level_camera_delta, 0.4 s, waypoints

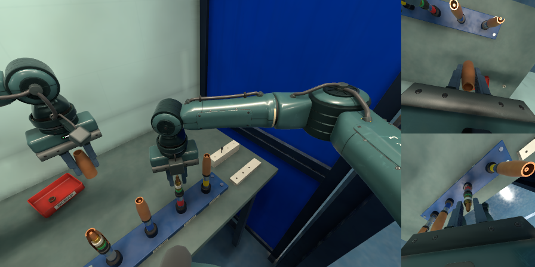R -63 418 304, 0 100 0, 97 0 24, 24. L -269 330 280, 0 100 1, -75 1 -66, 27. Base. Camera 596, 0 64 77, 100 0 0

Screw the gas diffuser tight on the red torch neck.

R499500499500396501500 L500499500500500500487 B500500500
